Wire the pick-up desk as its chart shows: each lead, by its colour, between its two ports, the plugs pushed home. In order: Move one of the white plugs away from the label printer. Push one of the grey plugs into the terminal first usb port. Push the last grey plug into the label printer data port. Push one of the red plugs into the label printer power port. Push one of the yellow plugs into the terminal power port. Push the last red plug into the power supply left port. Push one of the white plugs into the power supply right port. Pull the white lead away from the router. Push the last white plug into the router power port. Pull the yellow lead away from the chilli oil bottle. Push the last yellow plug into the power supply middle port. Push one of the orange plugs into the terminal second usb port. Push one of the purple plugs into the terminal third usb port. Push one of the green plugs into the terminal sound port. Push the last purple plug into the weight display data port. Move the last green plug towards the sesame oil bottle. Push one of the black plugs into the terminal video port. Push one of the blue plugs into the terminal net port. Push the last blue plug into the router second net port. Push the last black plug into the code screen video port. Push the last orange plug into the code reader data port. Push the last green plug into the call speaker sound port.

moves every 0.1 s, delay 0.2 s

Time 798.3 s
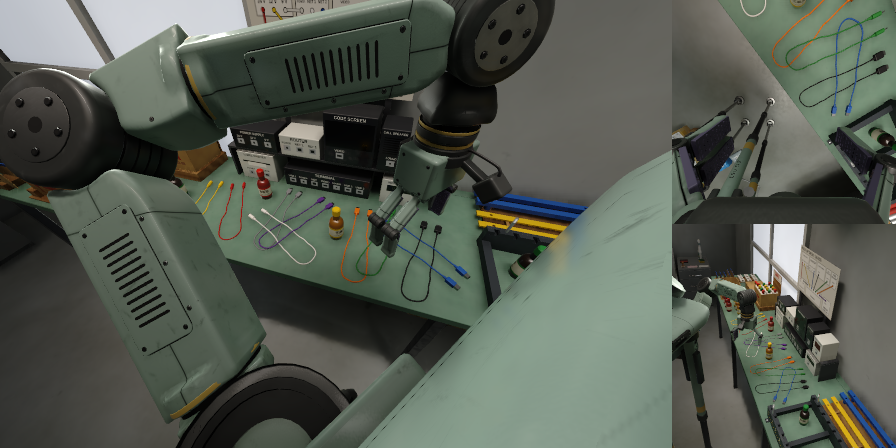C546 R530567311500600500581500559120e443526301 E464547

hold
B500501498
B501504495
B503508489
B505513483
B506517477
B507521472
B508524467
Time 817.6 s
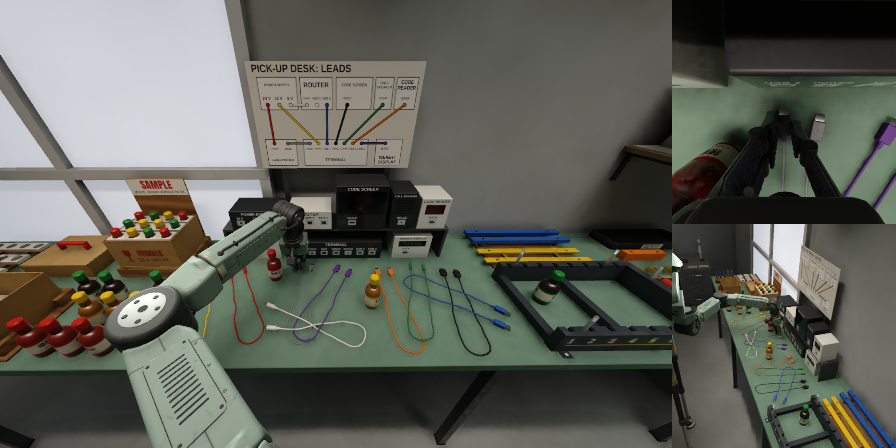C533 R467639398500597523600500501016e430581301 E500533

R499477500
R497475499
R495482500500499500500
R496497506
R499510510
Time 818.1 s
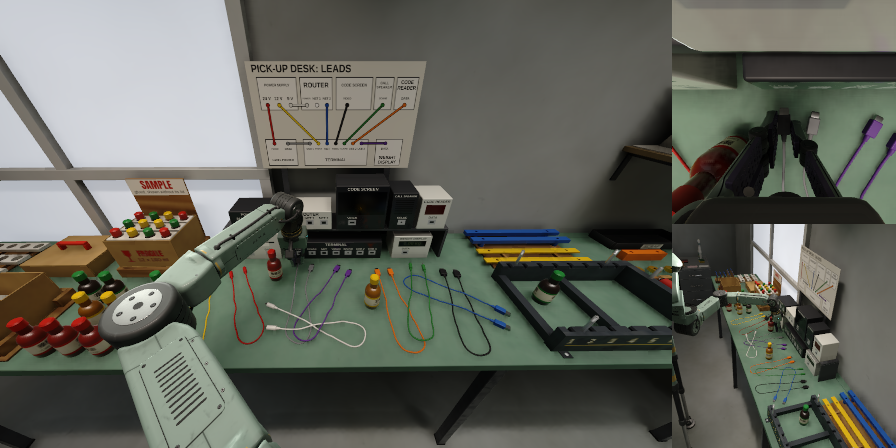C533 R466632397500597523600500501016e429578301 E500533

R501512508
R500504503
hold
hold
hold
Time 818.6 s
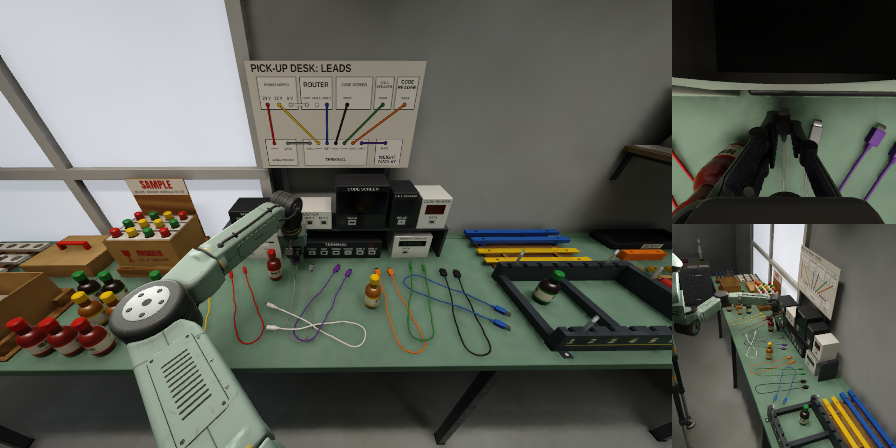C533 R465633400500597523600500502016e431579303 E500533

R502500504501500500500e501495500
R504499508503500500500e502497502
R503499509
R501500508
R500501508
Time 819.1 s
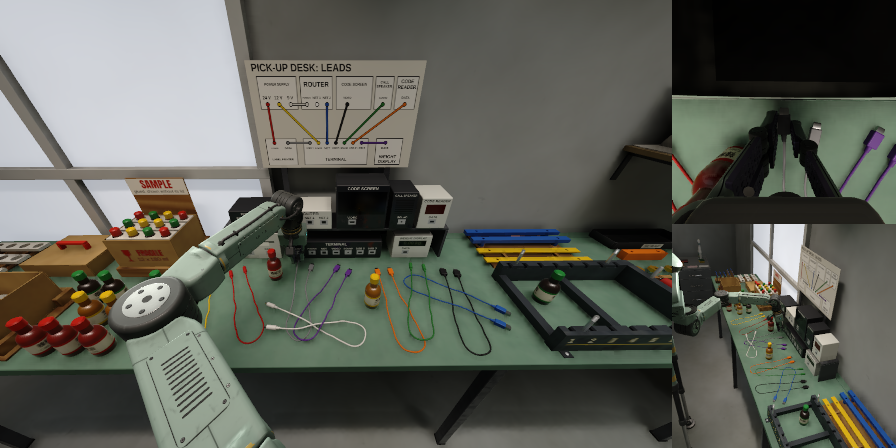C533 R466633402500597525600500502016e432578303 E500533

R500500508
hold
hold
R500499500
R500499497
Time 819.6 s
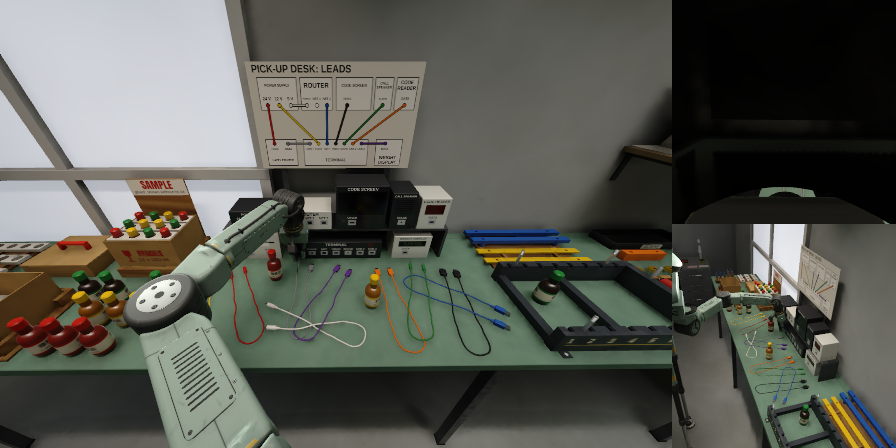C533 R466633405500597524600500502016e434579306 E500533

R500499497
hold
hold
hold
R500499494
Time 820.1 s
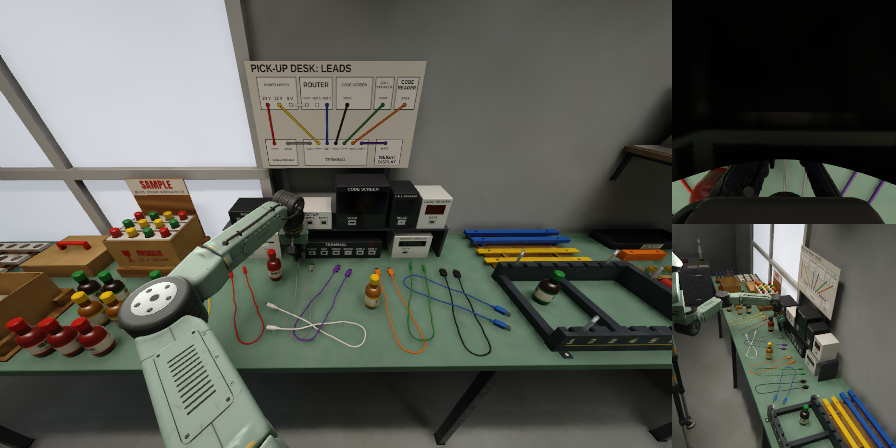C533 R466633404500597526600500502016e433579305 E500533

R500499490
R500499489
R501500490
R500501494
R500500498
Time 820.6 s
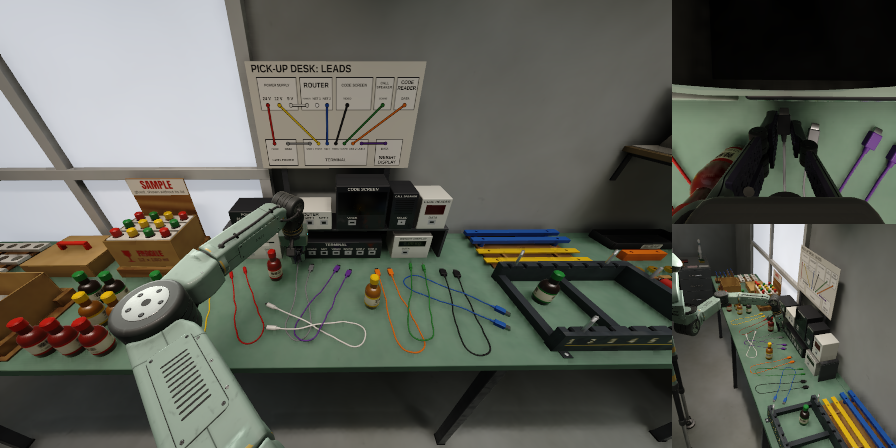C533 R466633401499597526600500501016e431579303 E500533

hold
hold
hold
R500506497499500500500
R500512494497500500500e500502500
R500515495e498503500
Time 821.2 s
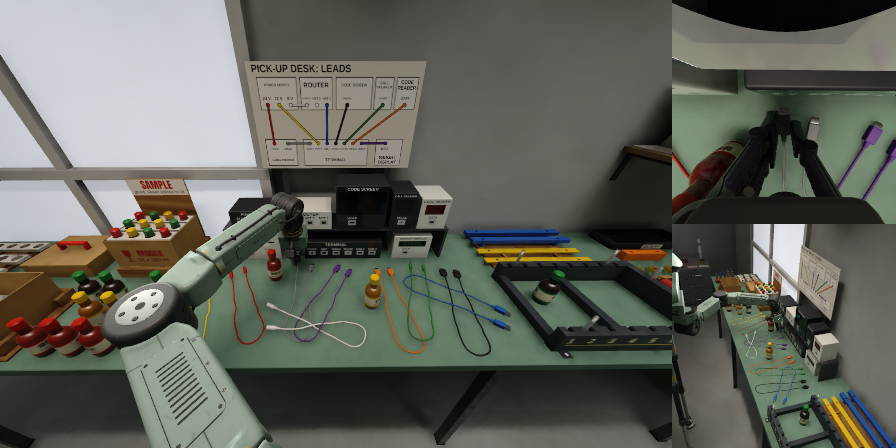C533 R466633399500597526600500501016e430579301 E500533

R500514497499500500514e499505499
R500509498500500500507
hold
R500500500
hold
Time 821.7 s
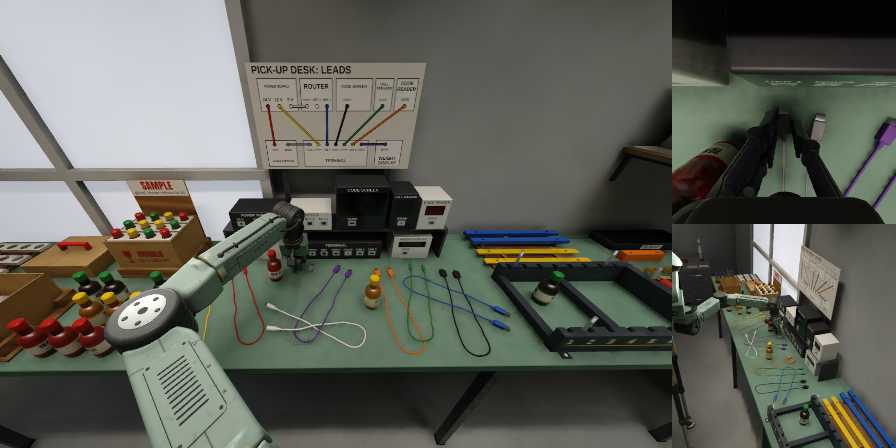C533 R467640397500597523600500501023e429582301 E500533

hold
hold
R499500497
R499500494500499500477
R500500495
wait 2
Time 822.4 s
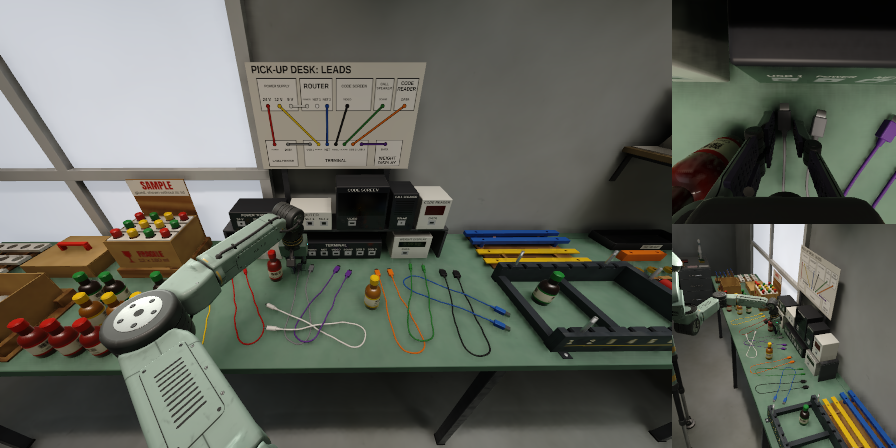C533 R466640396499597523600500502022e429582300 E500533

R500500500
hold
hold
hold
hold
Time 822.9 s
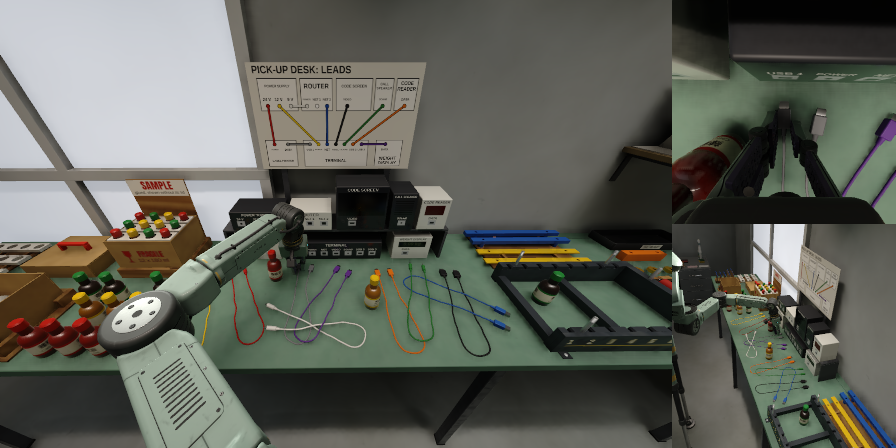C533 R466640396499597523600500502016e428582300 E500533

R500488500
R499477500
R499474502500501500500
R499480506e504489504
R500497510500501500500e506495507
R500510512
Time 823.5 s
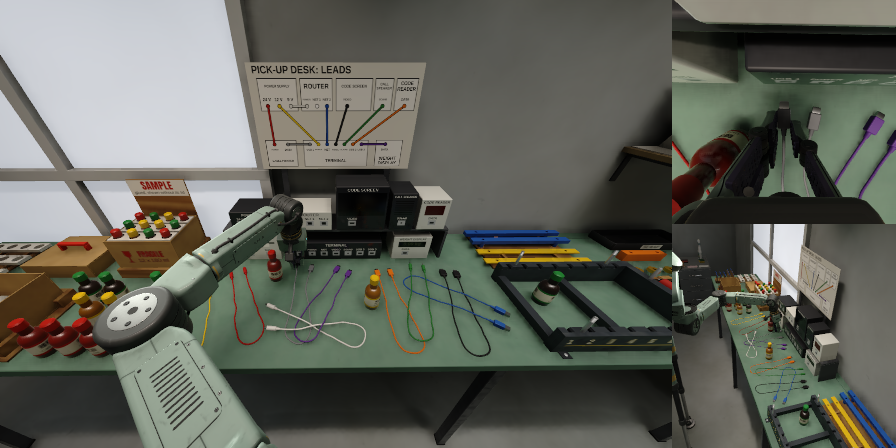C533 R466632396500597523600500502016e429579300 E500533

R500511508
hold
R499500500
hold
hold
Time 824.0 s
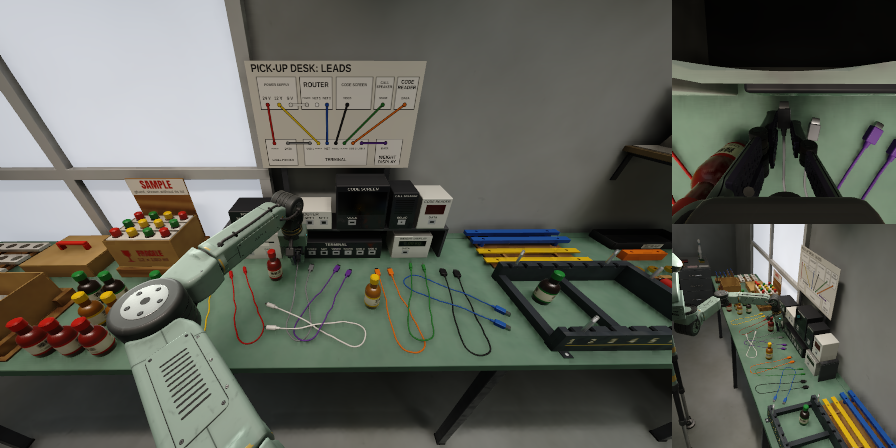C533 R466633400500597523600500501016e431578303 E500533

hold
hold
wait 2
R501500505499500500500
R502499509498499500500
R502500510
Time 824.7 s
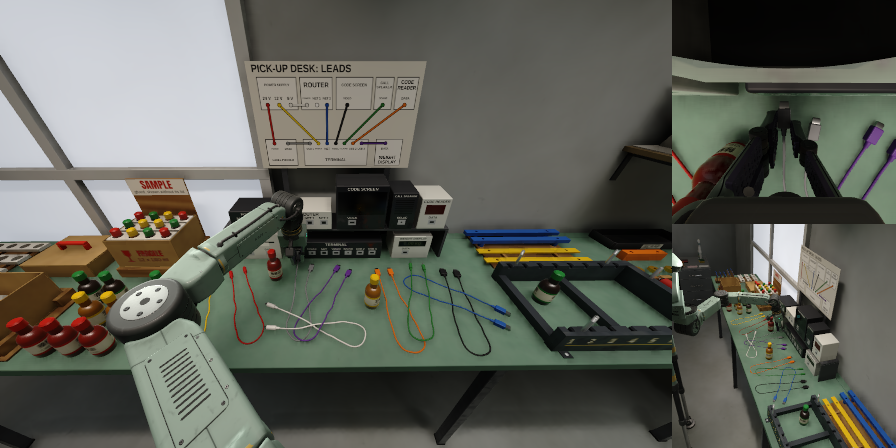C533 R466633401500597523600500501016e432578303 E500533

R500500509
R499500510
R500500511
hold
hold
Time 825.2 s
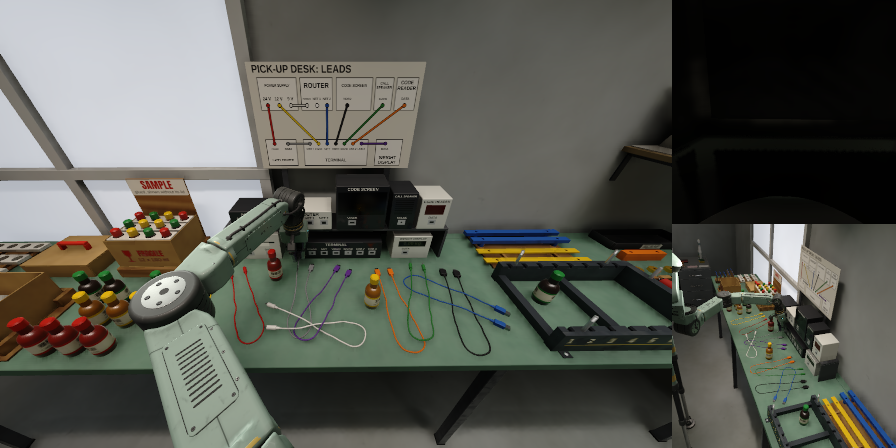C533 R466633404500598520600500502016e435579307 E500533

R500501503
R500501500
R500500499
hold
R500500500
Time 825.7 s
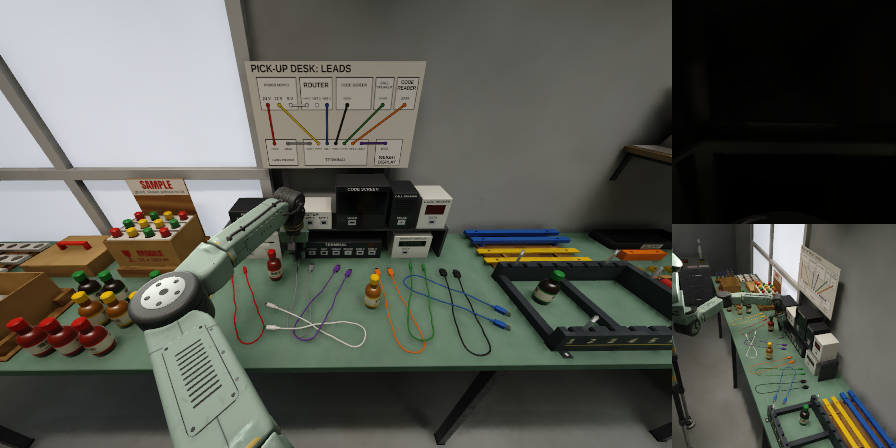C533 R466633404499598521600500502016e435579307 E500533

hold
R500500500500500500515
R500500500500500500512
hold
hold
R500499499
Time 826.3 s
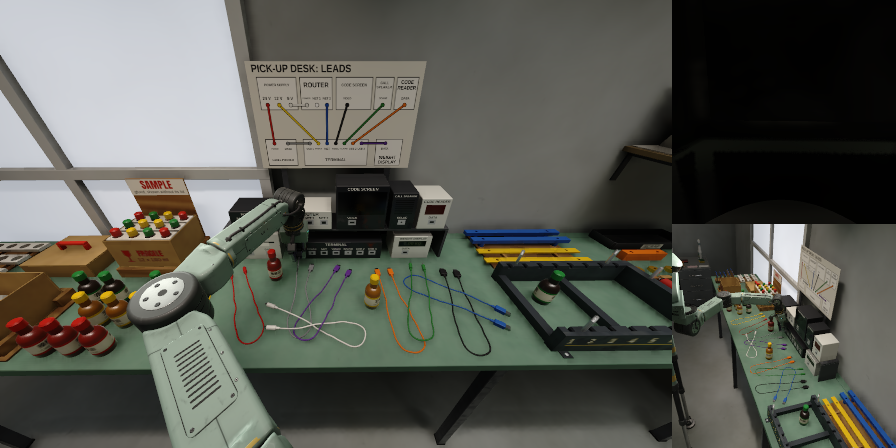C533 R466633404499598521600500502023e435579307 E500533

R501491495
R503483491500502500497e495488493
R512483485501505500500
R520490480501508500500
R522496480500509500500
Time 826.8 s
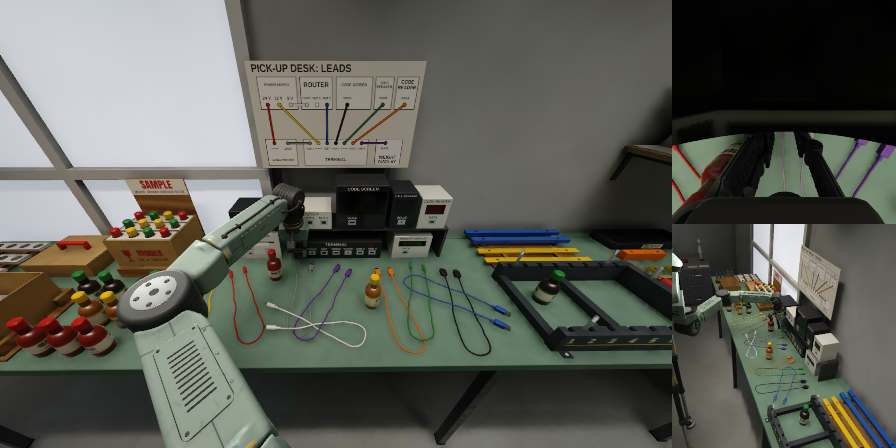C533 R467628401500598522600500500025e433576305 E500533

R520500484500508500500
R512501491
R504501497
hold
hold
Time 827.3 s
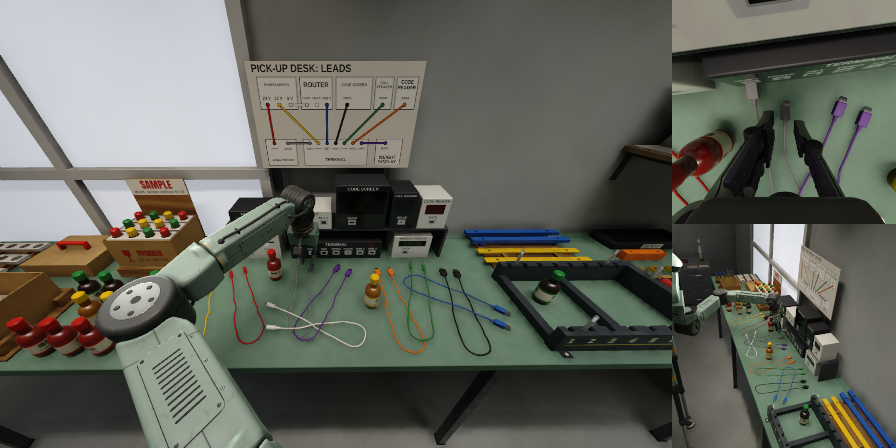C533 R476626394502597523599501488025e430576302 E500533

R500514501500503499500
R500527502500505500500e499513500
R500531502e500512501
R501524501500501500500
R501515500
hold
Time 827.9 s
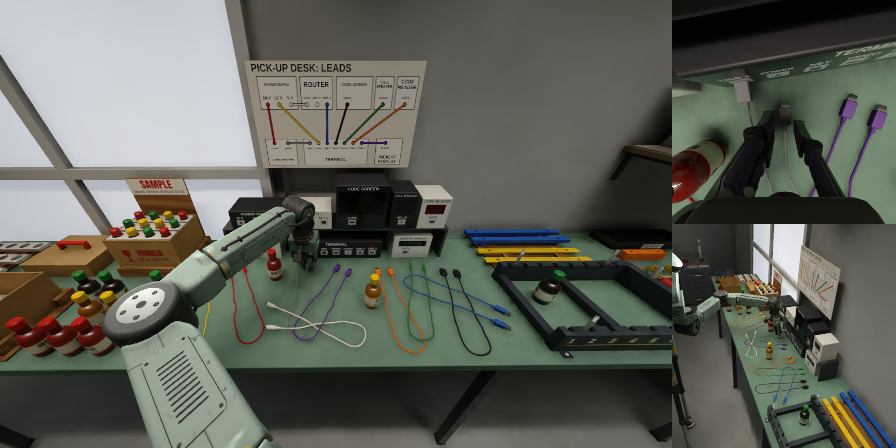C533 R477637394503597522599500484025e430581302 E500533

hold
R500501500500501500475
hold
hold
hold
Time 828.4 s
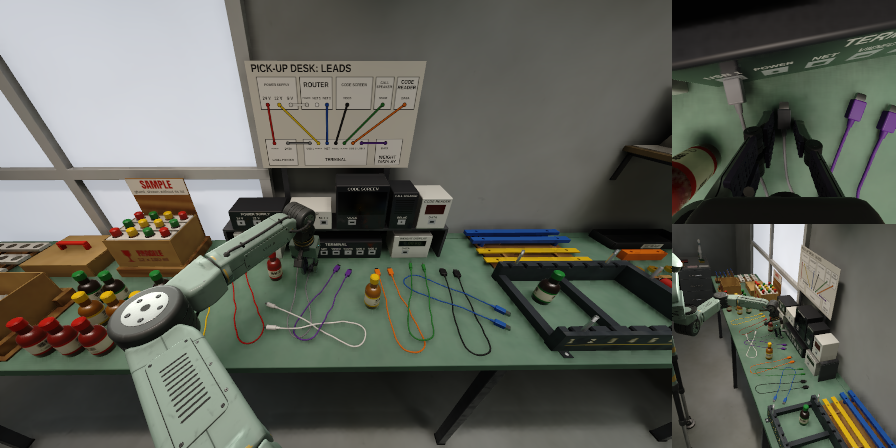C533 R477639394504597522599500483023e430582302 E500533

hold
hold
hold
hold
R499485498
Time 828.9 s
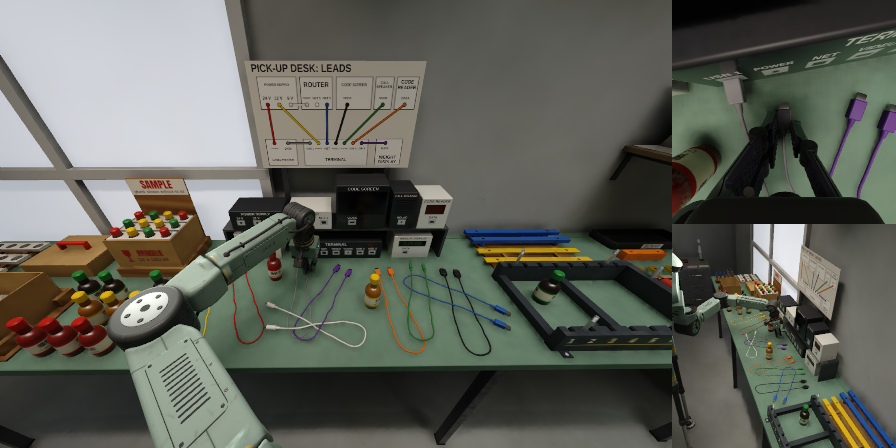C533 R477639394504597522598500483016e430582302 E500533

R496469495500499500500
R490460485500498500500e491479487
R484462476500498500500e486479479
R476464472500498500500e483481472
R469466471499497500500
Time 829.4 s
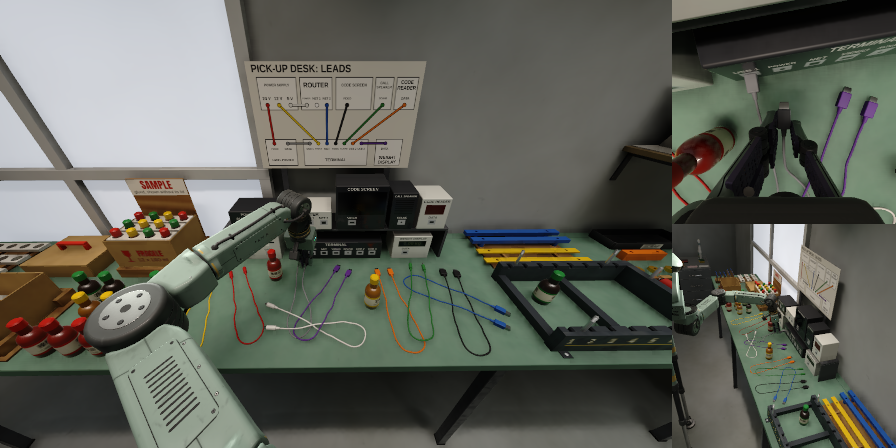C533 R473625388503597523599500485016e426575296 E500533

R463470474499497499500
R457475479499497500500
R452482487499496500500e489494475
R449488496499496500500e493494482
R450498508500496500500e497500493
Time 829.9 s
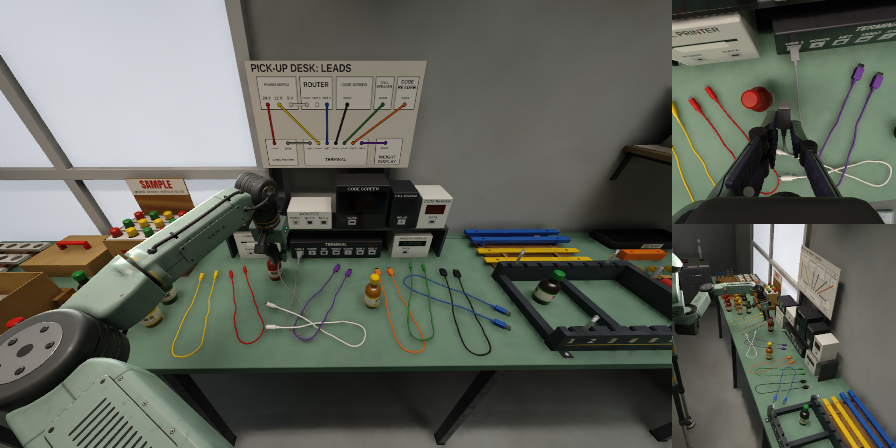C533 R455610376502597523599500489016e419570283 E500533

R454507518500496500500e502503506
R466517526500496501500
R478525530500497501500
R490530531501497501500
R498531528
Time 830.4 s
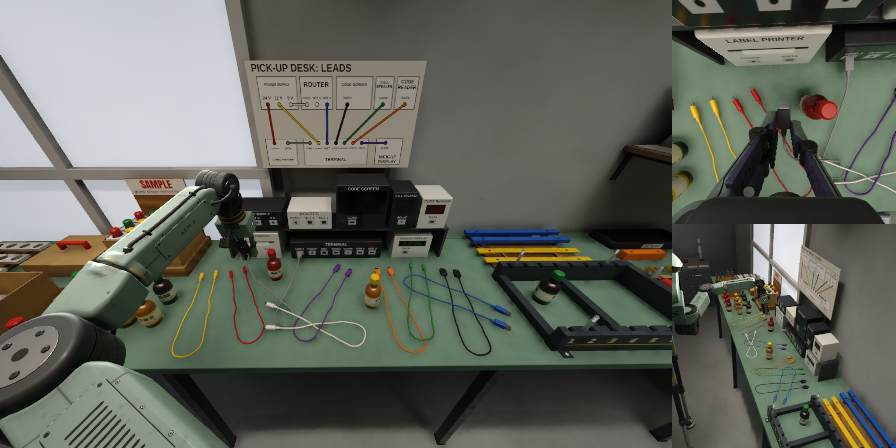C533 R432613384502598522600499497016e419570282 E500533

R505530525501498501500
R510529523e511511520
R515526518e509509515
R518521512e507508512
R512512506
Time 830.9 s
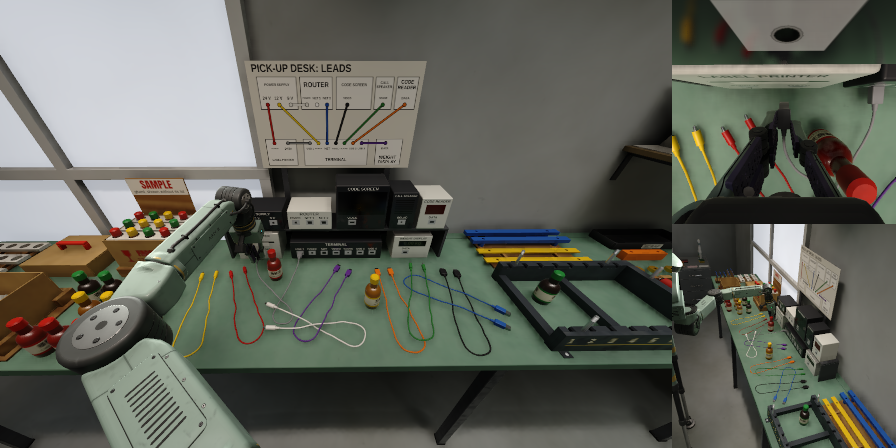C533 R433629397501598522600499500016e424578293 E500533

R505505502500499500500
hold
R500500500500500500500
R500500501
R501499505
R501499508500499500500
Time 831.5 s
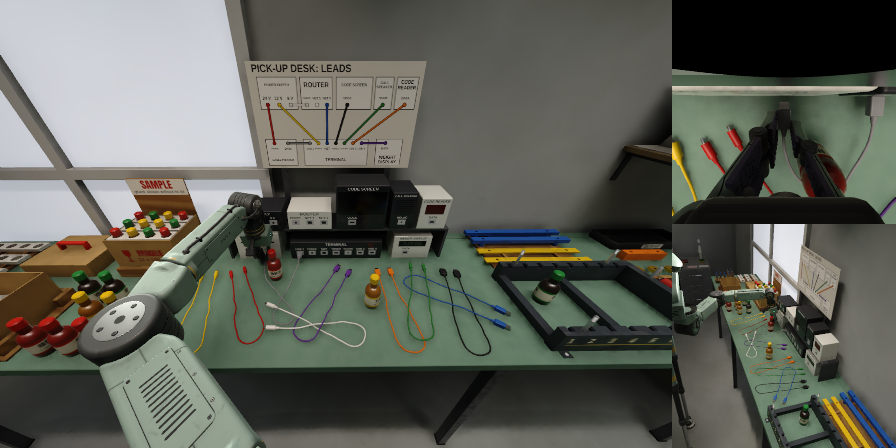C533 R437633400500597522600500501016e426580297 E500533

R501499510
R500500509
R500500509
R500500510
R500500509
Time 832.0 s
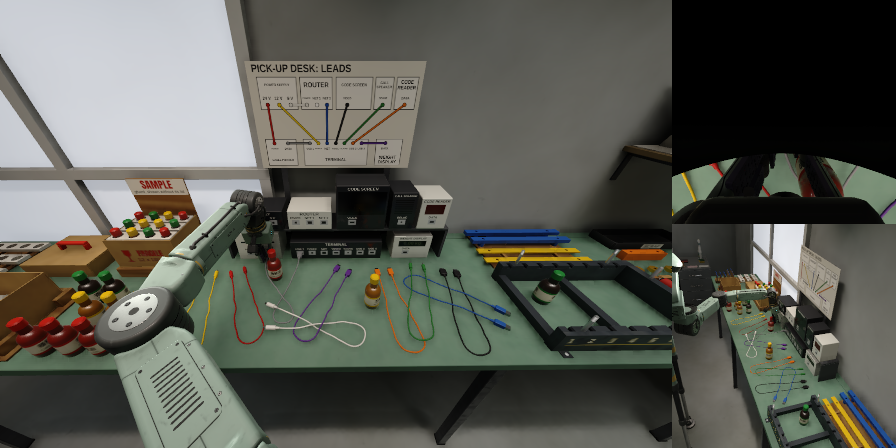C533 R437633403500598521600500501016e429580300 E500533

R500500506
R500500503
R500500500
R500500499
hold
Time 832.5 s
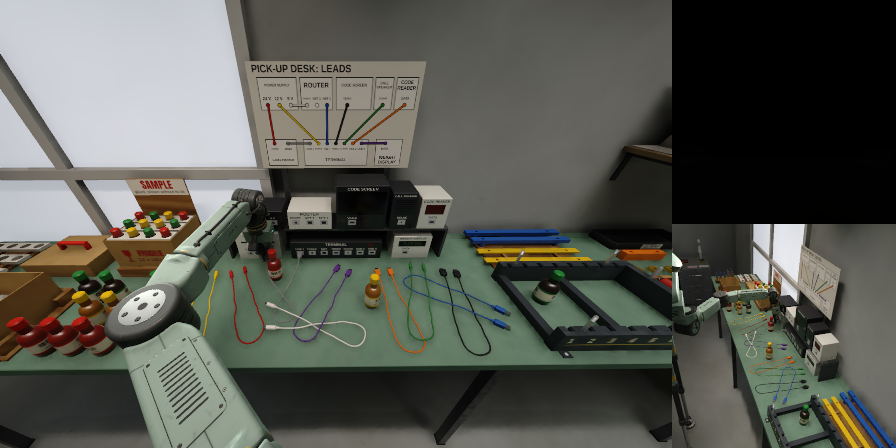C533 R437633404500598521600500502016e429580301 E500533

hold
R500499500500500500515
R500499500500500500512
hold
hold
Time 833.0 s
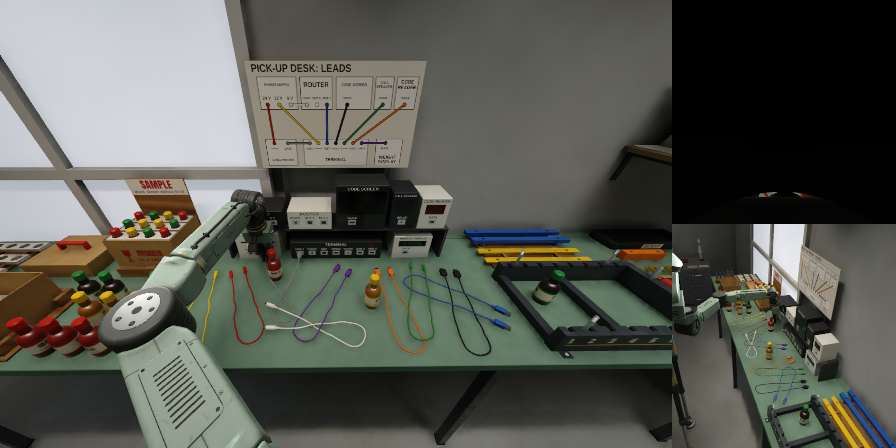C533 R437633404500597522600500502016e429580301 E500533

R499499498
R497489493500498501500
R492479486500493502492e492484489
R479482481499484504500
R467494479498475507500
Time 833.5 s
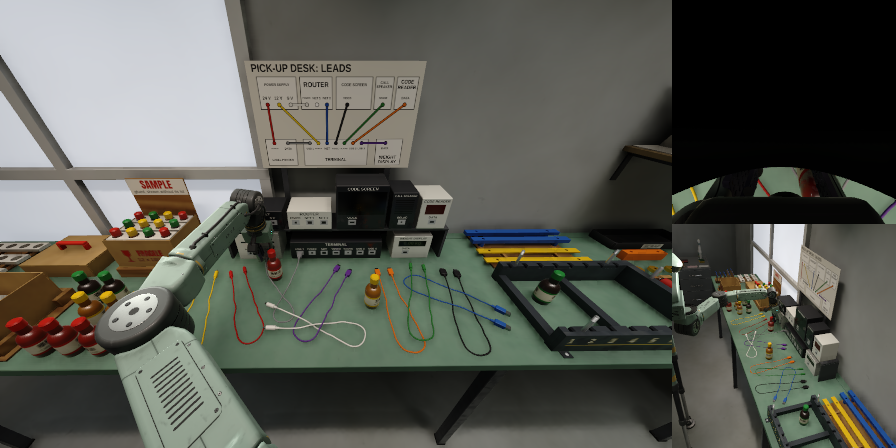C533 R437631403499597522600500503028e428580299 E500533

R464501479497473507500
R468501481497475506500
R480501488497485504500
hold
hold
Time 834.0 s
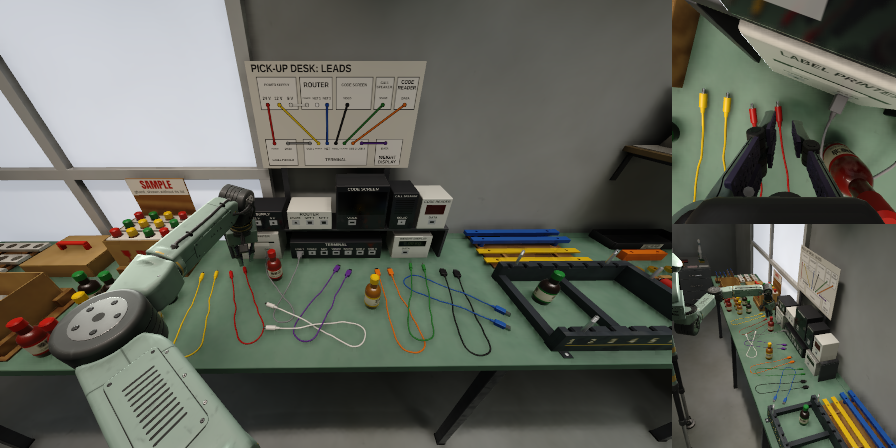C533 R421627391480597514589512544020e424574293 E500533

R500500500500500500500
R500502500
R501514501e500503501
R502527502e500510502
R502531501e499513500
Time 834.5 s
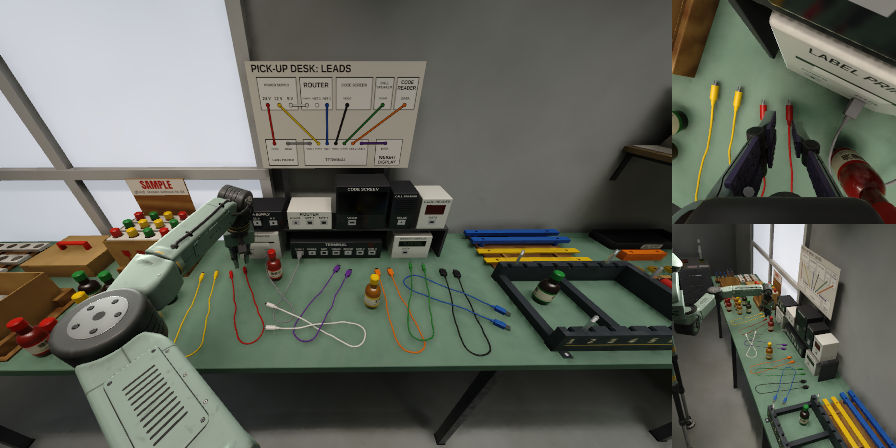C533 R420627391479597513588513545020e425574294 E500533

R501526501
R500514500
hold
hold
R500502500500500500480
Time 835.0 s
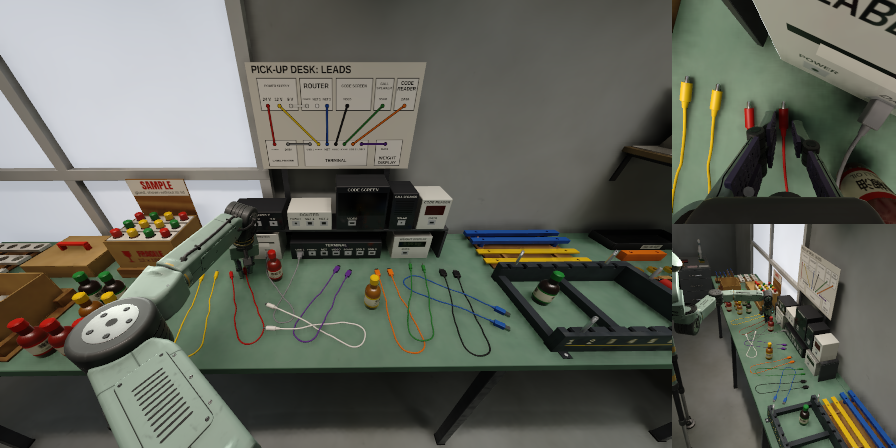C533 R421640392479597513588513545020e424579294 E500533

hold
hold
hold
hold
hold
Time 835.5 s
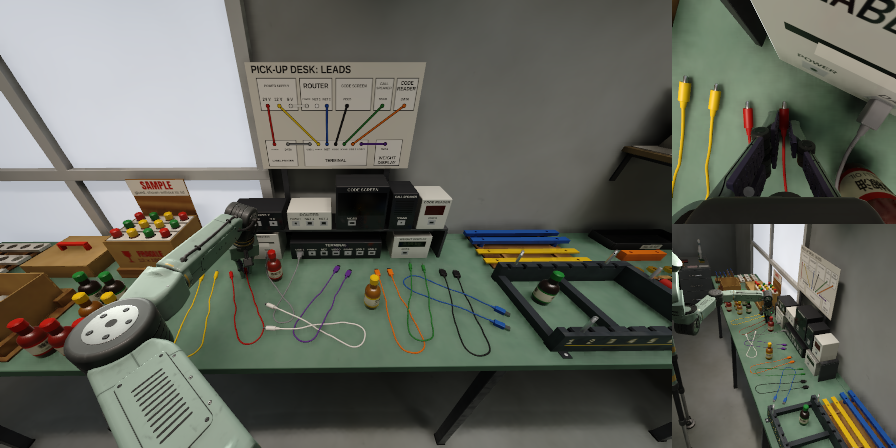C533 R421640392479597513588513545012e424580294 E500533

hold
hold
R499487500500502500500
R499475501500505499500
R499471503502513496500
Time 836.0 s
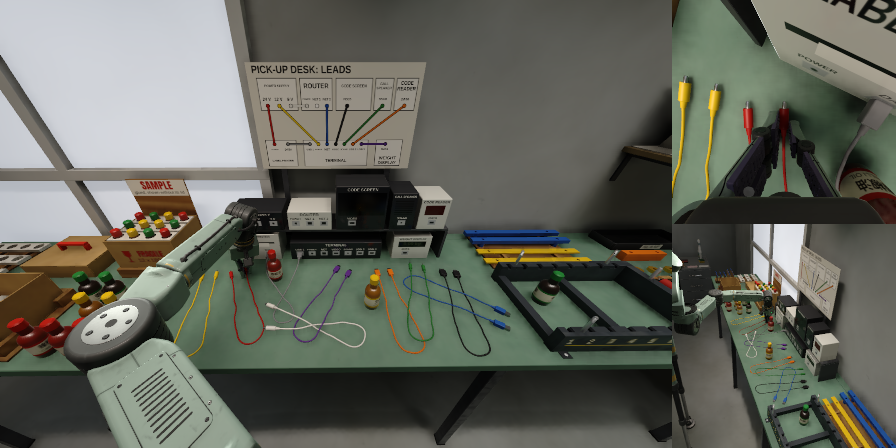C533 R421640392479597513588513545011e424579294 E500533

R499479504502521494500
R498490508502525493500e498502497
R499499512502524493500e502505504
R499509514501516495500
R500516514501508498500
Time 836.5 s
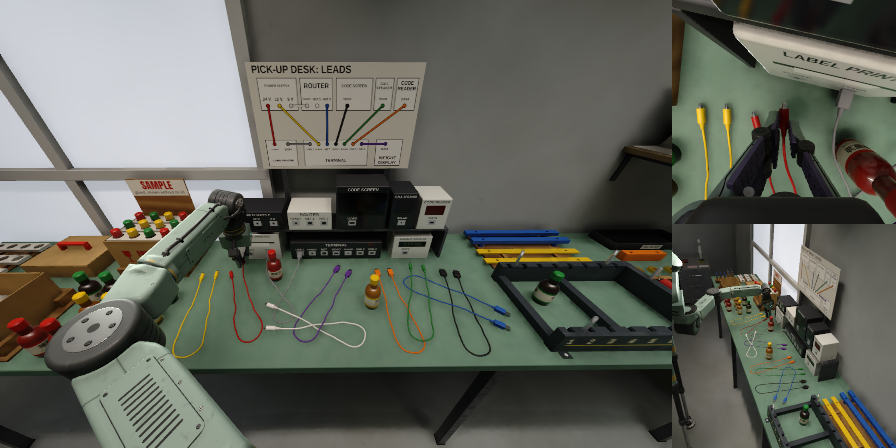C533 R420629394491598519598505519011e423577292 E500533

R500512509
R500505503
R499500500500500500500
hold
hold
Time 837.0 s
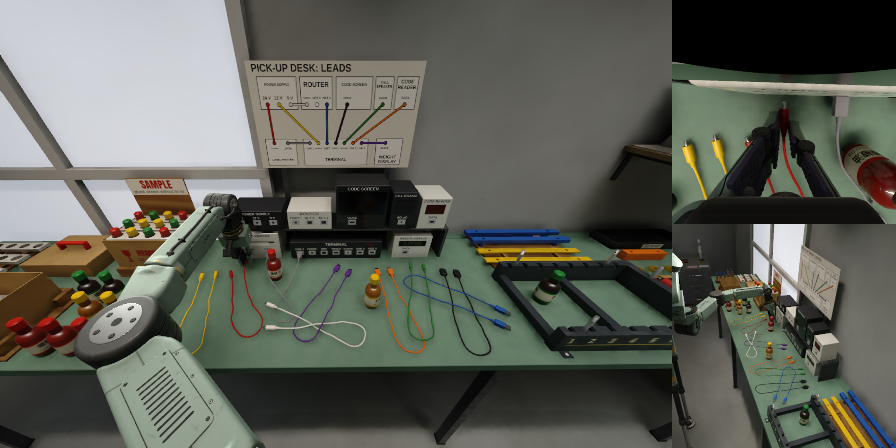C533 R420634399499598522600500504011e426580296 E500533

R500499505501501500500
R500499510
R500499511501501500500
R501499510
R500499510
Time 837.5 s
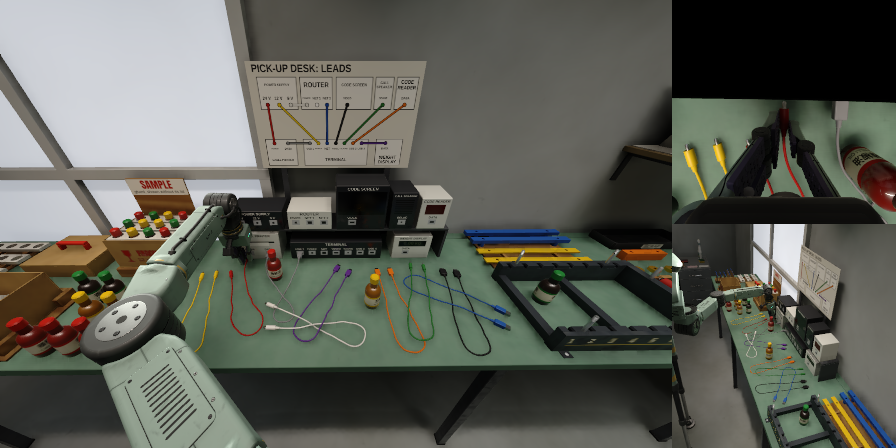C533 R420633401500598522600500503011e427581298 E500533

R500499511
R500500510
R500499507
R500500504
R501500500
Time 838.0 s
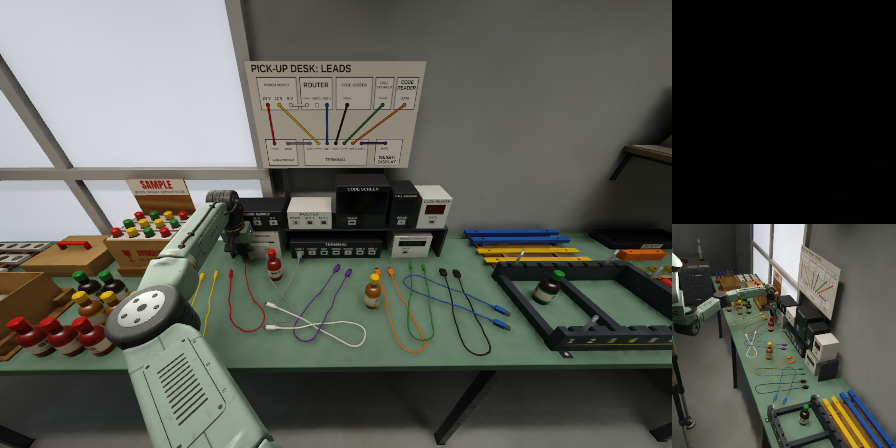C533 R420633404500598520600499502011e430581302 E500533

hold
R501499500
hold
hold
R501499501500500500514
R501499500500500500512
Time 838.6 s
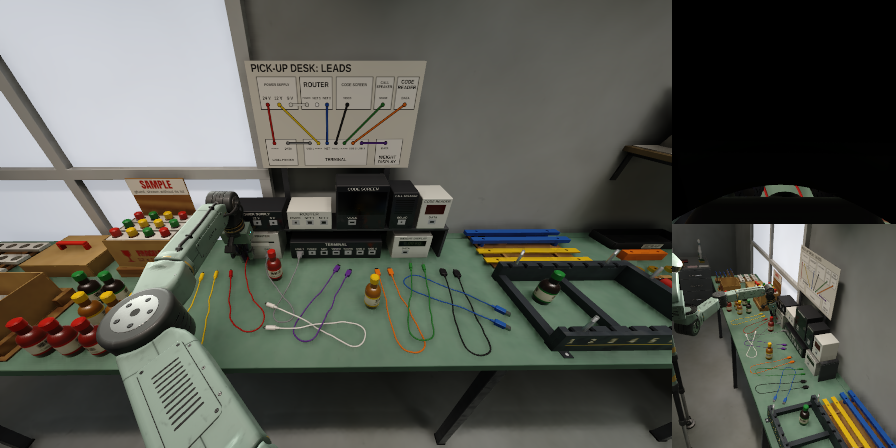C533 R420633403499597522600500502011e429581300 E500533

hold
hold
R499500500
hold
R499494497
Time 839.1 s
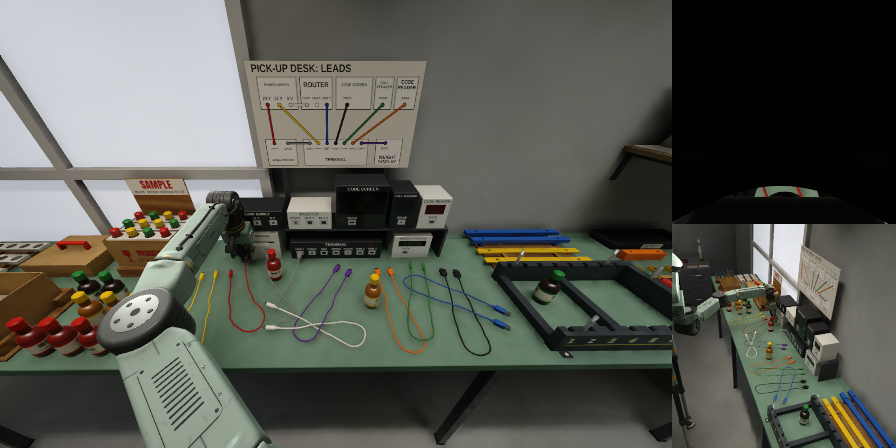C533 R420633404499597522600500502025e429581300 E500533

R496484491e494489492
R486480485500498501497
R473486480500495503500
R462495478499494504500
R457499478498493504500
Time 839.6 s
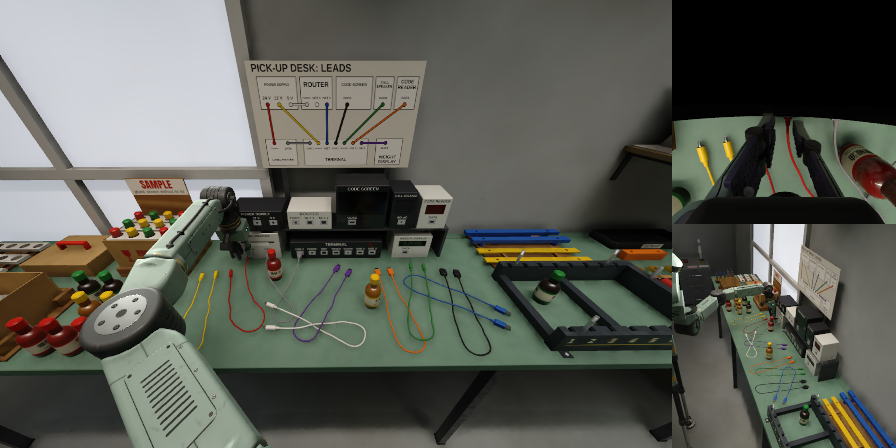C533 R417628400498597523600501503020e426577297 E500533

R456500478498492504500e492496485
R456501478499492505500e492493485
R457501479499493505500
R466501483499495504500
R476500488499496503500
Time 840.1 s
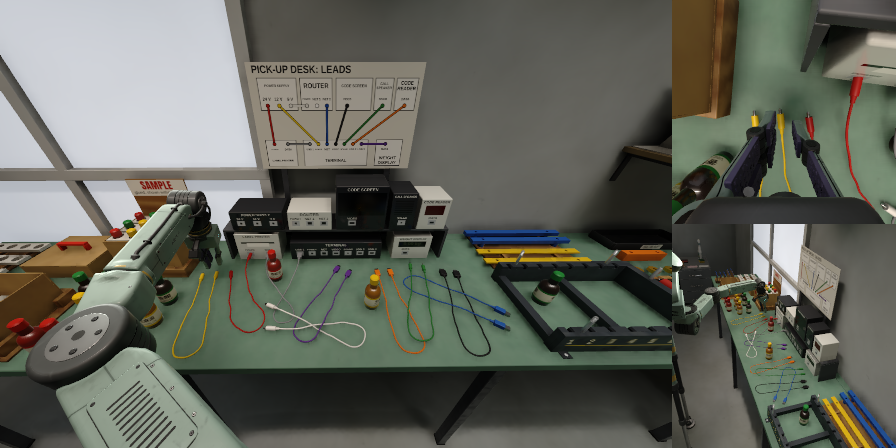C533 R395627388488597520598509517020e421576288 E500533

R489500494
hold
hold
R501515501
R501529501
